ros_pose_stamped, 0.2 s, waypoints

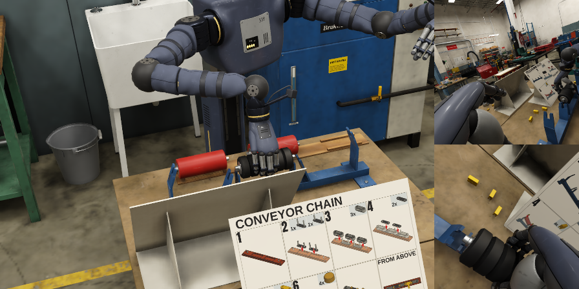R 544 -314 121, -30 11 -95, 89 -33 -32, 56, tips 15 12 125, 21 83 125, 4 83 126, -12 83 122, -27 80 109. L 656 160 335, -9 -62 -78, -50 71 -50, 96, tips 15 12 123, 21 -106 124, 4 -106 125, -13 -107 122, -28 -104 102. Camera 1650 -1204 1079, -71 47 -53, 58 81 -7
right_pose: {position: {x: 0.5441, y: -0.3141, z: 0.1209}, orientation: {x: -0.811, y: -0.562, z: 0.095, w: 0.132}}
right_gripper: {position: 0.0562}
right_thumb: {thumb_x: 0.0148, thumb_y: 0.0116, thumb_z: 0.1246}
right_index: {index_x: 0.0213, index_y: 0.0826, index_z: 0.1254}
right_middle: {middle_x: 0.0041, middle_y: 0.0831, middle_z: 0.1255}
right_ring: {ring_x: -0.0124, ring_y: 0.0830, ring_z: 0.1216}
right_little: {little_x: -0.0274, little_y: 0.0798, little_z: 0.1089}
left_pose: {position: {x: 0.6564, y: 0.1601, z: 0.3353}, orientation: {x: 0.230, y: -0.915, z: 0.306, w: 0.128}}
left_gripper: {position: 0.0960}
left_thumb: {thumb_x: 0.0150, thumb_y: 0.0120, thumb_z: 0.1231}
left_index: {index_x: 0.0211, index_y: -0.1057, index_z: 0.1242}
left_middle: {middle_x: 0.0040, middle_y: -0.1062, middle_z: 0.1253}
left_ring: {ring_x: -0.0125, ring_y: -0.1069, ring_z: 0.1215}
left_little: {little_x: -0.0281, little_y: -0.1044, little_z: 0.1022}

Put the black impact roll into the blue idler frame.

right_pose: {position: {x: 0.5441, y: -0.3135, z: 0.1242}, orientation: {x: -0.812, y: -0.560, z: 0.095, w: 0.130}}
right_gripper: {position: 0.0418}
right_thumb: {thumb_x: 0.0165, thumb_y: 0.0584, thumb_z: 0.1097}
right_index: {index_x: 0.0213, index_y: 0.0567, index_z: 0.1203}
right_middle: {middle_x: 0.0041, middle_y: 0.0699, middle_z: 0.1221}
right_ring: {ring_x: -0.0126, ring_y: 0.0770, ring_z: 0.1214}
right_little: {little_x: -0.0273, little_y: 0.0770, little_z: 0.1091}
left_pose: {position: {x: 0.6552, y: 0.1612, z: 0.3358}, orientation: {x: 0.231, y: -0.915, z: 0.306, w: 0.126}}
